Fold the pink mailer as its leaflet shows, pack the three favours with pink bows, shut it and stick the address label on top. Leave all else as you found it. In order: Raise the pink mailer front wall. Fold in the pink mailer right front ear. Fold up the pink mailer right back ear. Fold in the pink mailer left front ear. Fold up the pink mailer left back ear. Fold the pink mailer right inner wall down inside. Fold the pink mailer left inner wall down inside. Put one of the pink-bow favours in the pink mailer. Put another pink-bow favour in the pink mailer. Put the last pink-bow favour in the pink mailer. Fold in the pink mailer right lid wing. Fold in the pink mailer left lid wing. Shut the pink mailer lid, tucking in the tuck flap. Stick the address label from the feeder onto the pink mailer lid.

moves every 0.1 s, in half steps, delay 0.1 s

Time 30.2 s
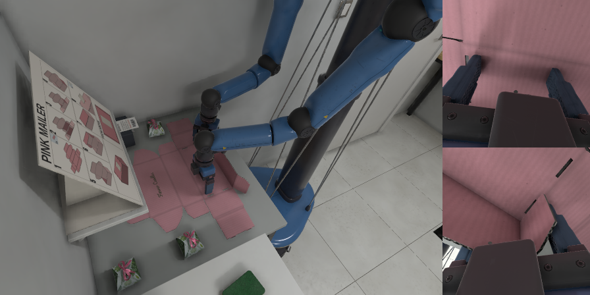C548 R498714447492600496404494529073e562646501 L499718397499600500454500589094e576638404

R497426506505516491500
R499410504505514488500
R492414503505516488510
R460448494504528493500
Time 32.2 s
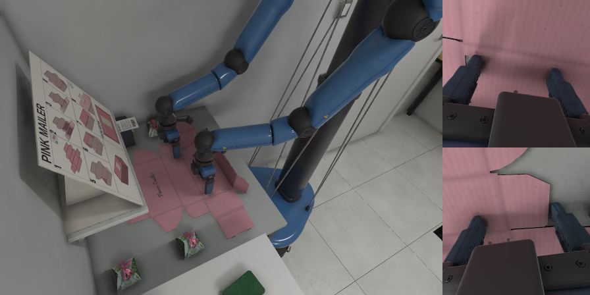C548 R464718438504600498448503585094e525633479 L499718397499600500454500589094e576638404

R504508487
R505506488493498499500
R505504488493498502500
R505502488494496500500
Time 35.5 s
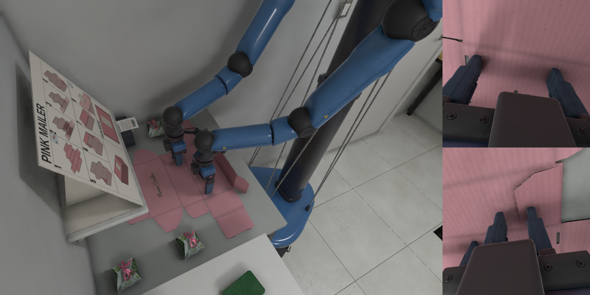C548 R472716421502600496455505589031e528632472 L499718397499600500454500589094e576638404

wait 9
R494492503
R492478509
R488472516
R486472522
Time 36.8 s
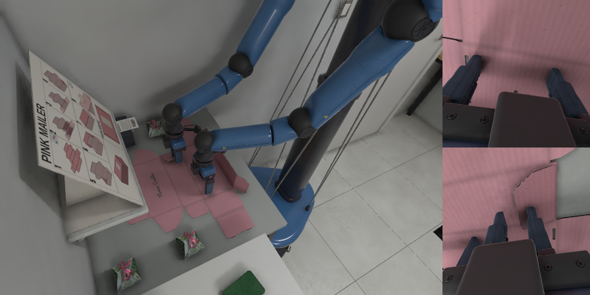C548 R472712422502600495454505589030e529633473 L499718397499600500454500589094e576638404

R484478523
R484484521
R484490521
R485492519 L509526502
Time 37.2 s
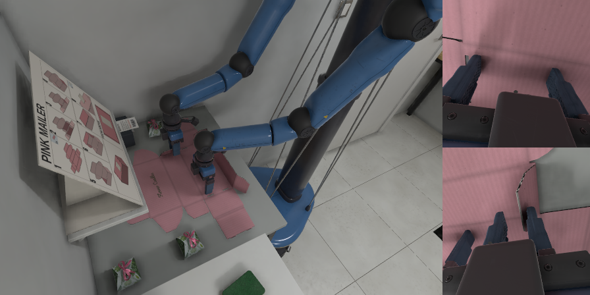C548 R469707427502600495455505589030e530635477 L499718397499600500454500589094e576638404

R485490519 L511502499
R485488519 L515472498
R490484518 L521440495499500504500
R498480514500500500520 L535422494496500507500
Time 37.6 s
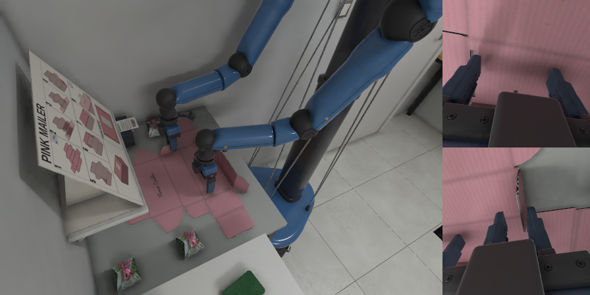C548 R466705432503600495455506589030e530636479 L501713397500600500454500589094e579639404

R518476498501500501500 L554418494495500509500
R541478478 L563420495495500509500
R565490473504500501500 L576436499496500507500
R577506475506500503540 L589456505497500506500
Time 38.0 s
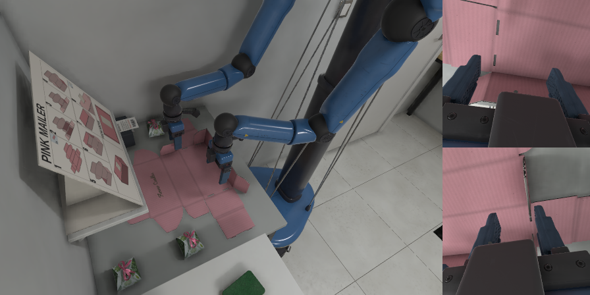C548 R472700430502600496455504589050e533637480 L513696396493600496454500589094e594644406

R575520479506500503540 L601478510
R571528484504500501530 L603496515
R558538490 L587518514
R542546495 L563540511
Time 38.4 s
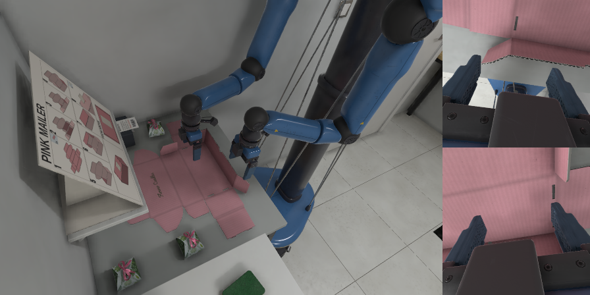C548 R488705425500600500455500589094e543641482 L535692398490599496454500589094e616647408

R525550499 L531558504
R511550499 L507570498
R503544500 L496576496501500499500
R501536501 L493570496
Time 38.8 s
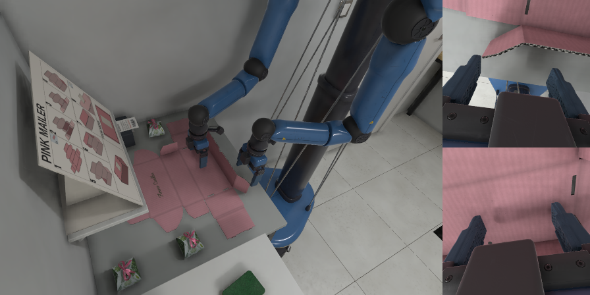C548 R493716425500600500455500589094e546642483 L540706398491600496454500589094e625646409

R504530504 L496540499
R506532505
R506534505 L497504500
hold
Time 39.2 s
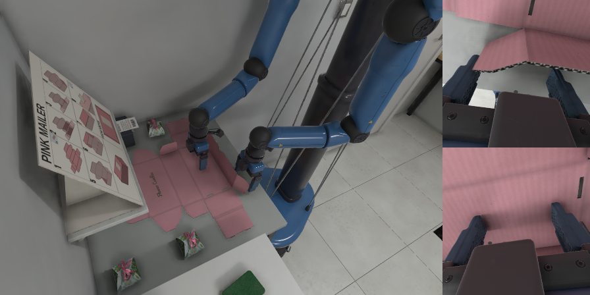C548 R493718425499600499455500589094e545641482 L540713398491600496454500589094e623646409

hold
hold
hold
hold
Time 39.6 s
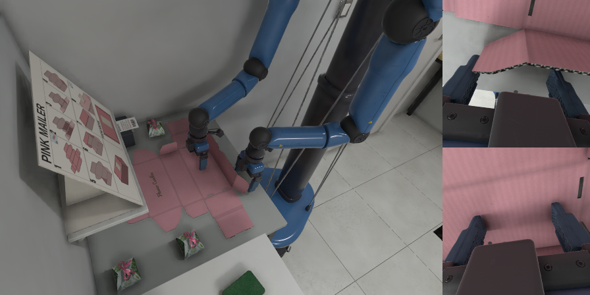C548 R493718425499600500455500589094e545641482 L540713398491600496454500589094e624646409

L494500497
L493500496
L493502496
hold
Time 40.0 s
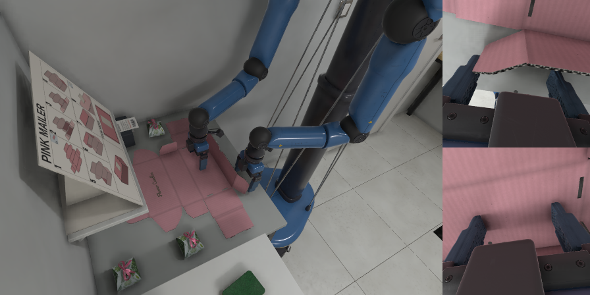C548 R493718425499600500455500589094e545641482 L540713398491600496454500589094e623646409

hold
L487504502499486504482
L480508504498472509492
L476510503499474510500
L472510499499482510503
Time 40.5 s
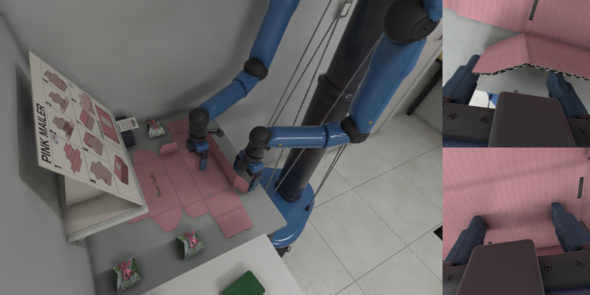C548 R493718425499600500455500589094e545641482 L539714399489599493445499583089e624646408

L458506489499504507500
L455504481500524503500
L464504483499534499500
L467502492499540501496
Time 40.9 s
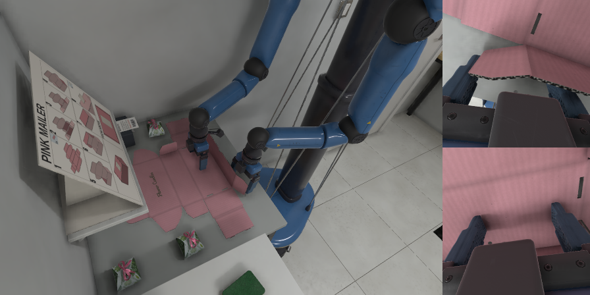C548 R493718425499600500455500589094e545641482 L536714395487599490443500582094e621646408

L469502499499540501500
L469502504499540499490
L469500507499542499500
L472500510499540499492
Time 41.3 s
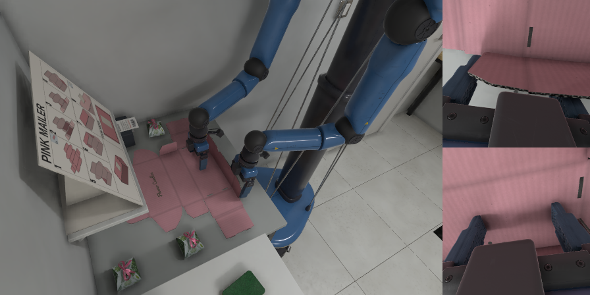C548 R493718425499600500454500589094e545642482 L532714392486598490466504594090e618646408

L471500511499538499500
L471500511499538499489
R493504499500500500500 L497502497500494500500
hold
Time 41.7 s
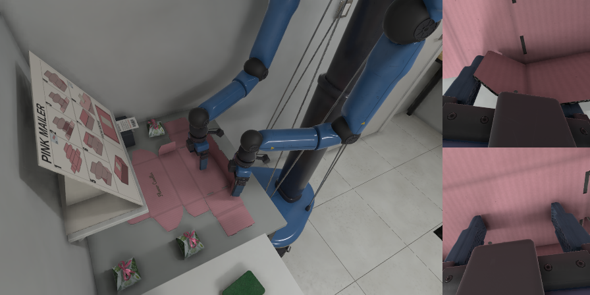C548 R493718425500600500454500589094e545642482 L529713393485599491495508600077e615647408

hold
hold
hold
R500504500500500500500
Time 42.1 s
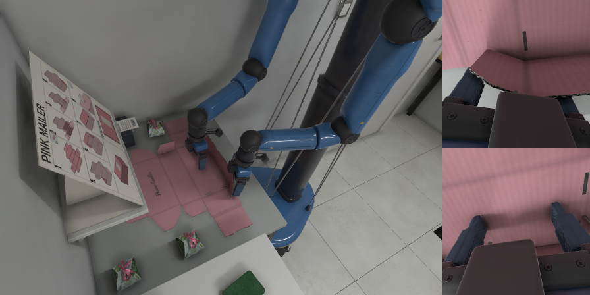C548 R492718425500600500454500589094e545642482 L529714392486599490485508599077e616647408

hold
hold
R501510501 L489502512507500493512
R501516501 L480500519512500487508
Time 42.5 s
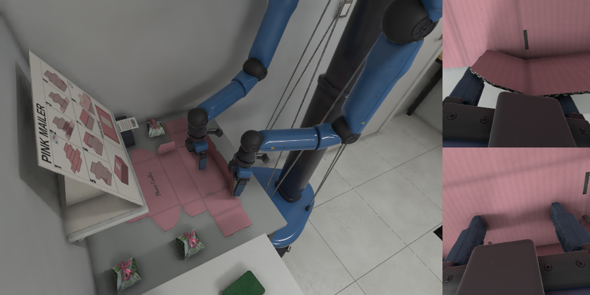C548 R492718425500600500454500589094e545642482 L530714392487599491485507599077e616646408

R503518503 L481500512508508488500
L485502502504518493504
L487502499501524496500
L487500499500524497496
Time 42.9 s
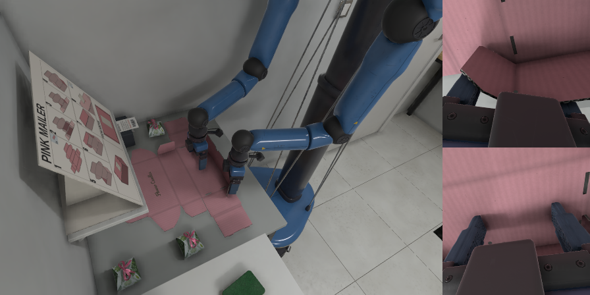C548 R492718425499600500454500589094e545641482 L526714394494600497494503600081e609646407

L487500502499524499500
L487502502499524499496
L489502501500524500500
L490500502500522500494
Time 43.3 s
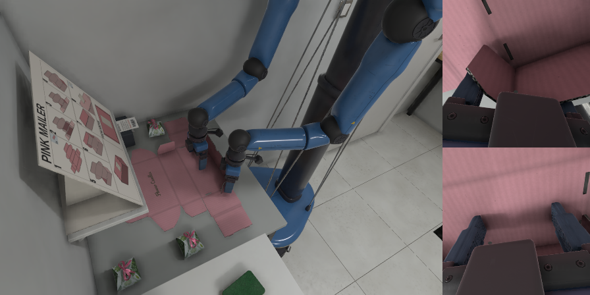C548 R492718425499600500454500589094e545642482 L524714395494600497513504599073e606646407

L492500503497522500500
L490502505497524500495
L490502505500524497500
L492502503500520497500
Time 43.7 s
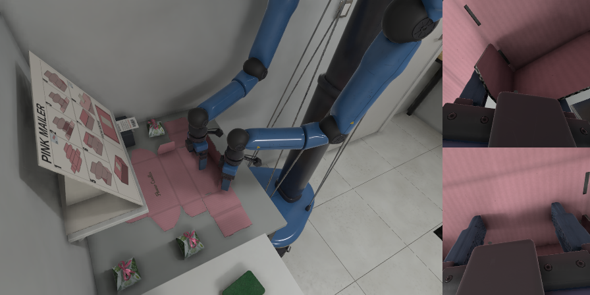C548 R492718425499600500454500589094e545642482 L523714396494600497530505595062e605646407

L494502500499512499500
L497502500500504500500
hold
hold
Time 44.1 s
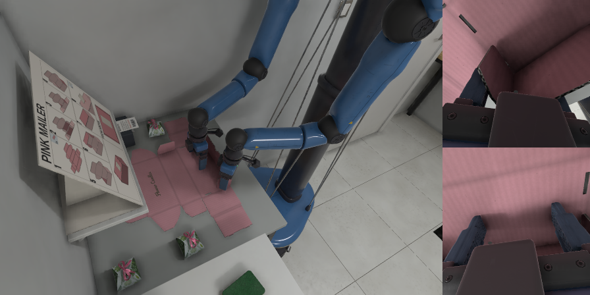C548 R492718425499600500454500589094e545642482 L522714396494600497537505593062e604646406

hold
hold
hold
L500502500
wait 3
L496502504500516497487
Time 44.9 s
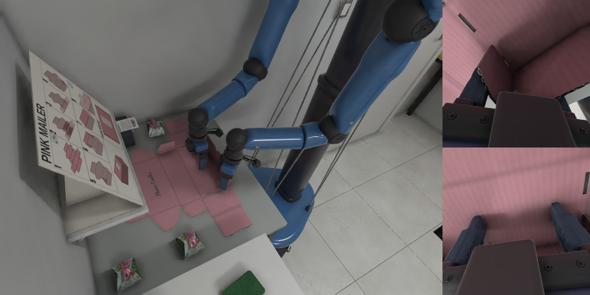C548 R492718425499600500454500589094e545642482 L522714396494600497537505593062e604646406

L493502507500530494479
L492502509501532496500
L493500510500532497465
L498502509500534497500
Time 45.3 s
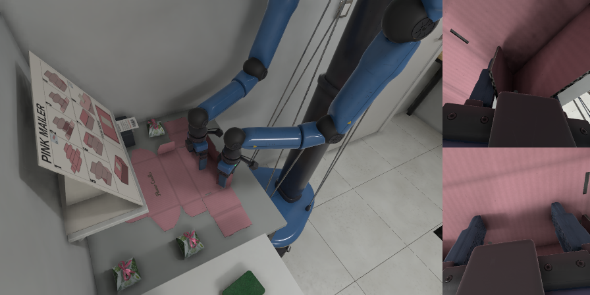C548 R492718425499600500454500589094e545642482 L522714398496600498555503583041e602646406

L497502506500534497484
R503518503 L497502506500532497500
L497502506500532497490
L500502506500534497500
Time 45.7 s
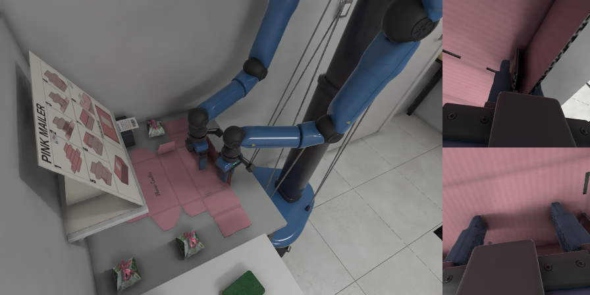C548 R492718425499600500454500589094e545641482 L522714400499600499575501566016e602646407

L500500506500530497500
L500500506500518497500
hold
L499502504500502500496
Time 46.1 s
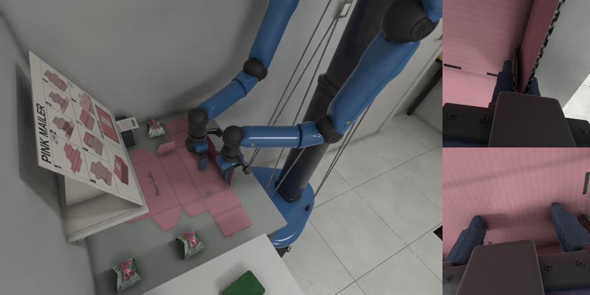C548 R492718425500600500454500589094e545642482 L523714401500600499586500551013e601646407

L499502504500500500504
hold
hold
R501510501
R501502501
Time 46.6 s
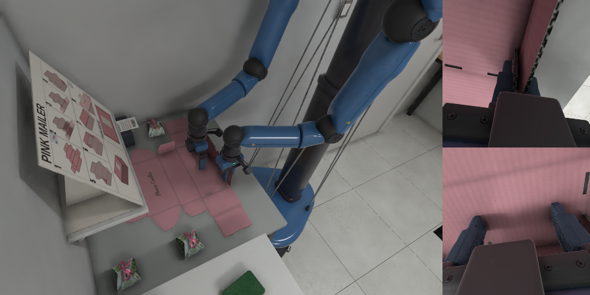C548 R492718425500600500454500589094e545642482 L523714401499600499586501551013e602646407

R501492501
R501486501
R504488501 L508500500
R507496504 L515500498
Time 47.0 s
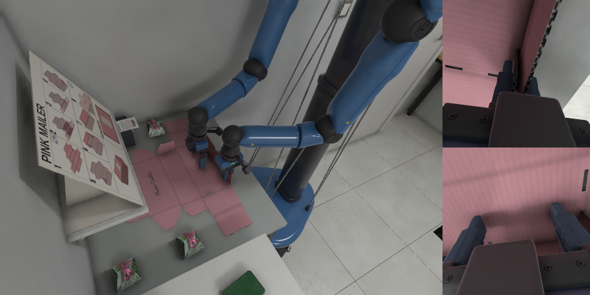C548 R492716426500600500454500589094e546642483 L522714401500600499586501551013e602646407

R509500505 L517500496500502500500
R509500505 L512500495
R506510503 L508500497
R506522503
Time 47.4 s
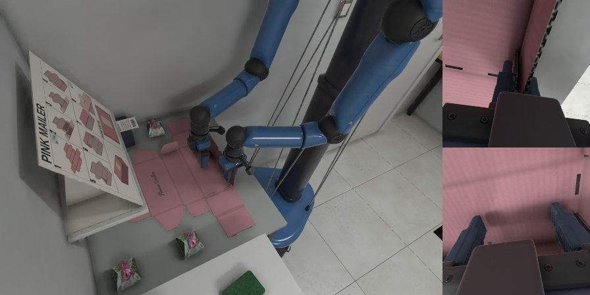C548 R494716427500600500454500589094e547643484 L526714400500600499587501550013e605646407

R507526504
R507528507
R509530508
hold
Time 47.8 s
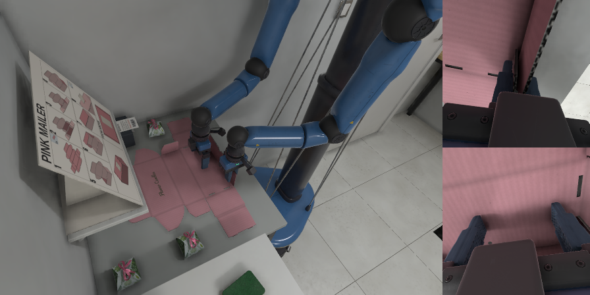C548 R495718427499600499454500589094e548642484 L526714400499600499587501550013e605646407

hold
L499500499500488500522
L497500497500476503536
L496500496500472503500
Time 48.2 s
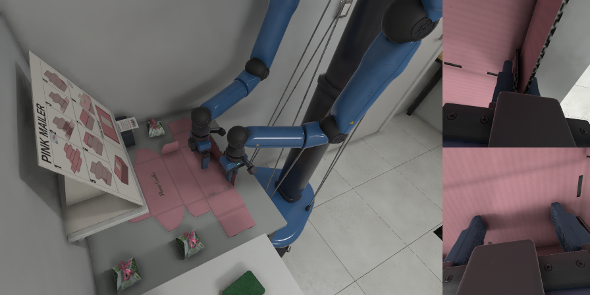C548 R495718427499600499454500589094e548643484 L526714400499600499583502555013e605646407

L494500492500470503500
L492500490499468501500
L492500488500468500540
L495502488501470501537
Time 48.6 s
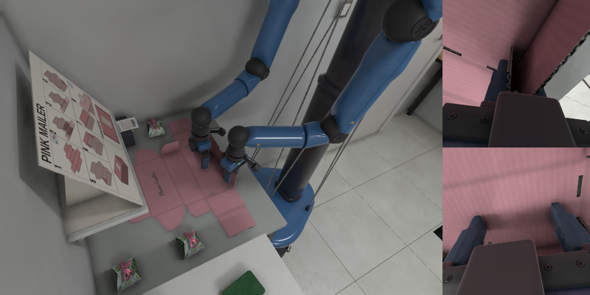C548 R495718427499600499454500589094e548643484 L526714399498600498569503572032e606646407

L497502489501470501535
L498500490501470501500
L500500492501470501500
L502500491501470499500
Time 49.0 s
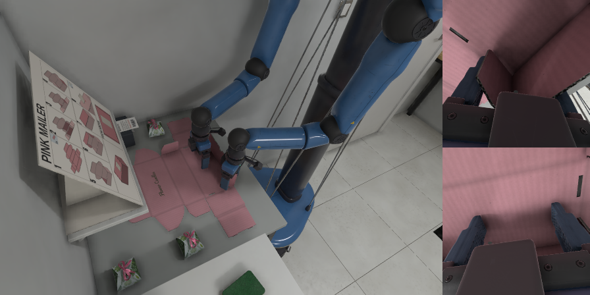C548 R495718427499600499454500589094e548643484 L526714397497600498550503586074e606646407

L501500490501472499500
L502500491500472500500
L505494491500472500510
L507460493501478499500
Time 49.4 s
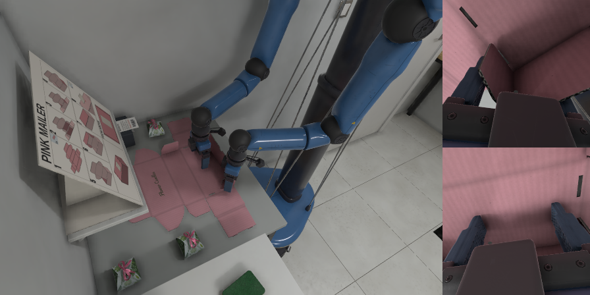C548 R495718427499600499454500589094e548643484 L527714396497600498530502595074e606646407

L506426497503484497500
L504410498503486494500
L498412493503484494510
L473446473503472497500
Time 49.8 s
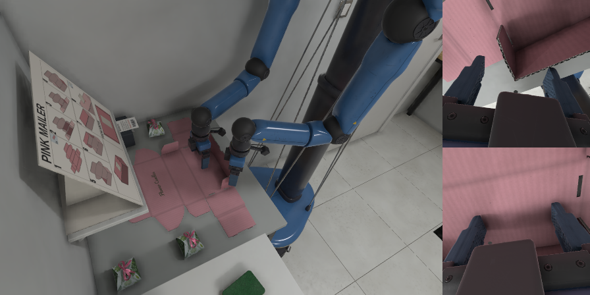C548 R495718427499600499454500589094e548643484 L528697395499600499517501599091e607646407

L447482452501460499500
L435500444500454497500
L432508444500454500500
L432520447501458501500
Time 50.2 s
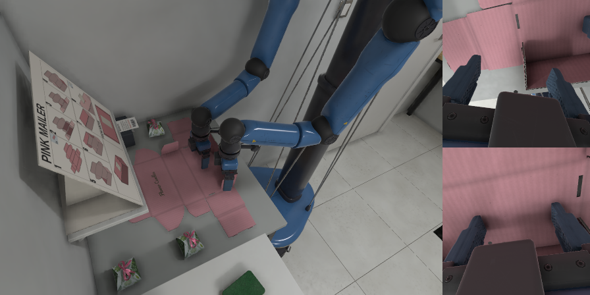C548 R495718427499600499454500589094e548643484 L517693385501600500486500599094e596645403

L431532451504464501500
L433542458506468503500
L441550463506472503500
L463560478504490501500
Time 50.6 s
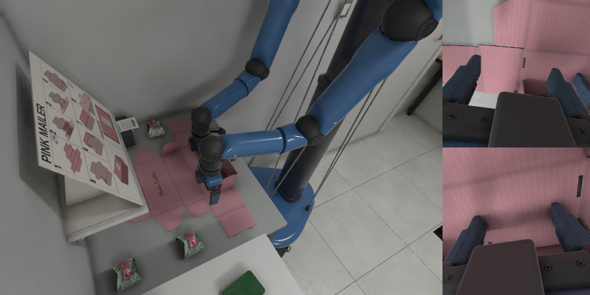C548 R495718427499600499454500589094e548643484 L503701375499600504459496591094e581640397

L484566491503510497500
L496560499500512497500
L497550503500506500500
L497542503
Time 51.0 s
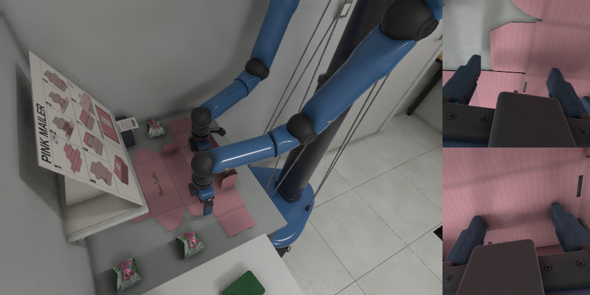C548 R495718427499600499454500589094e548643484 L500714373501600506461495592094e573635394

L496534504500502500500
L493518510
L491512516
L491508516
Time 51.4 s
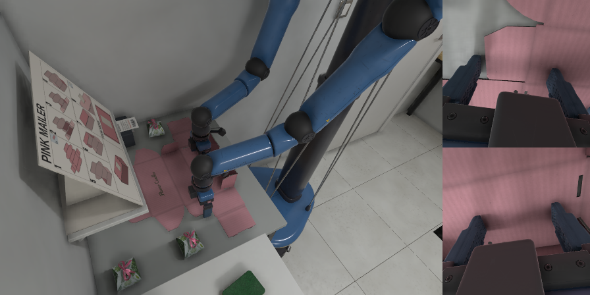C548 R495718427499600499454500589094e548642484 L500718374501600504461497592094e570634394

L492506512
L493504510504502504500
L495502509503502506500
L495502509503502506500
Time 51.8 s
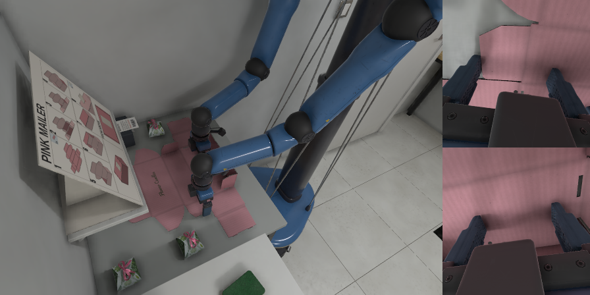C548 R495718427499600499454500589094e548643484 L499718375500600503461497592094e571635395

L495502509503502506500
L495500509502502507500
L495500509499502510500
L493500510499500513500
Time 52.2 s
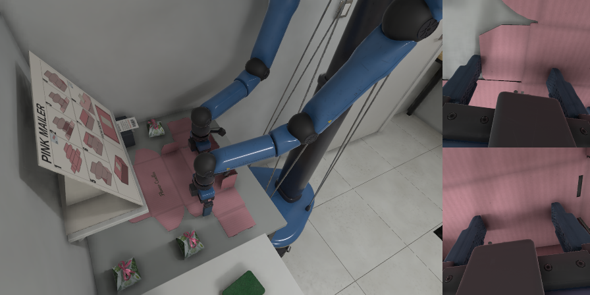C548 R495718427499600499454500589094e548643484 L499718375496600502462496592094e574636395

L493498510499500516500
L493496510497502521500
L493494510494502527500
L492490512494500530500
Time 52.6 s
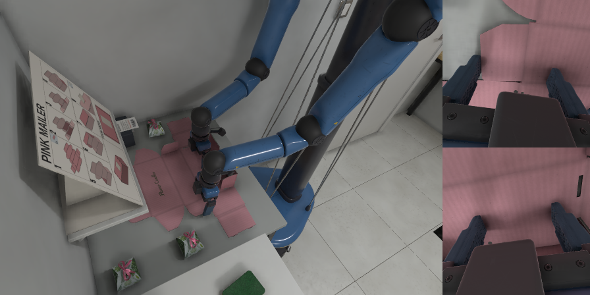C548 R495718427499600499454500589094e548643484 L499717375482598497462496592094e582640398

L489488512497496530500
L486488512498486523500
L482486511502478515486
L486482509509482508500
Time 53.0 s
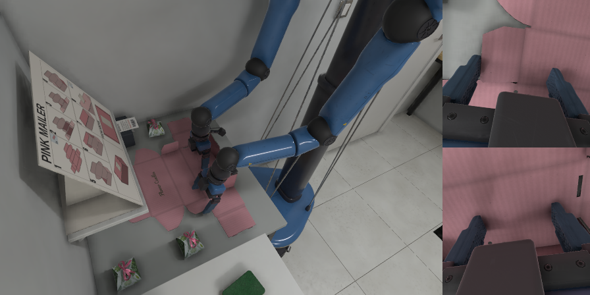C548 R495718427499600499454500589094e548643484 L498714375464593490456493589094e593644402

L492478506514492502471
L497482506518502495500
L496484507518508486460
L490486520512512478460
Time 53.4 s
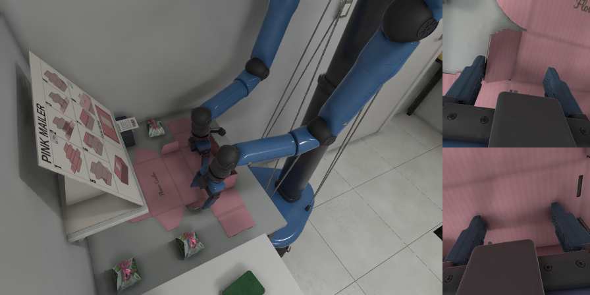C548 R495718427499600499454500589094e548643484 L497709376466594497452485586075e593644401

L483486531504512471462
L478498539500508470500
L475512542500502470500
L477526541503500476500
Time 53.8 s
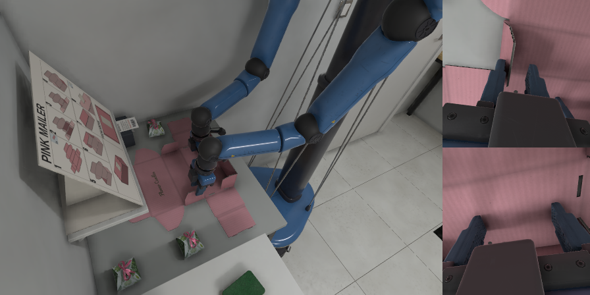C548 R495718427499600499454500589094e548643484 L494708383486599501455493589031e581640400

L479534535508500483500
L487538523507500490500
L492534515504500496500
L496522507
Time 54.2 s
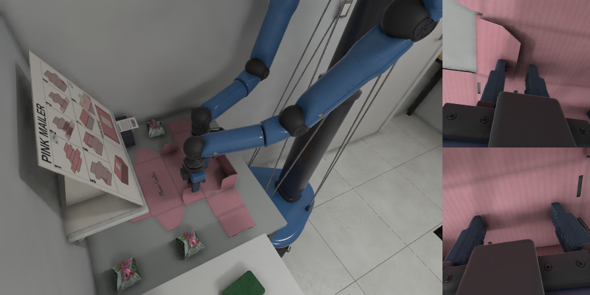C548 R495718427499600499454500589094e548643484 L490715390498600504454495589031e567633400

hold
hold
hold
hold
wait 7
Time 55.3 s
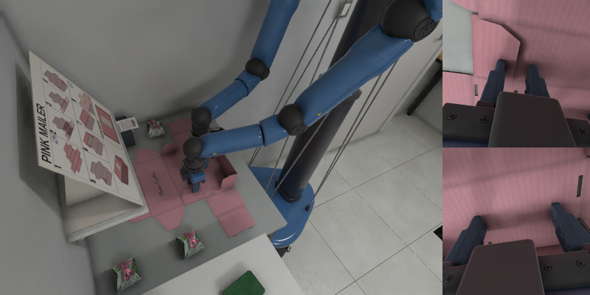C548 R495718427499600499454500589094e548643484 L490716390498600504454495589031e566632400

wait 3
L498492496
L502476489
L505470480
L507472477
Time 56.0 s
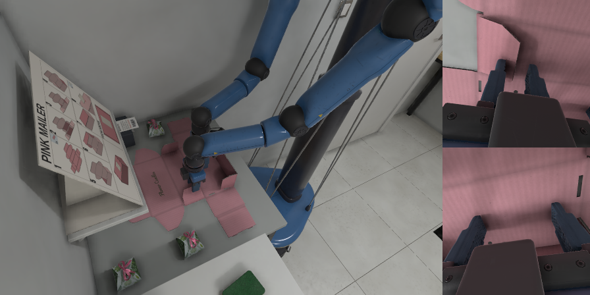C548 R495718427499600499454500589094e548643484 L491712389498600505454495589030e567633400

L509478475
L509484475
L509488475
L510490477
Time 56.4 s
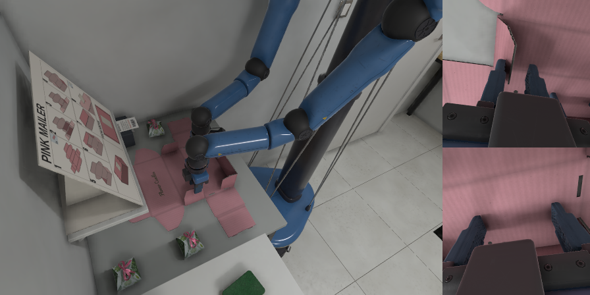C548 R495718427499600499454500589094e548643484 L493707384498600505454495589030e571635398

L507488480
L507486480
L507486480
L502488480499500499494
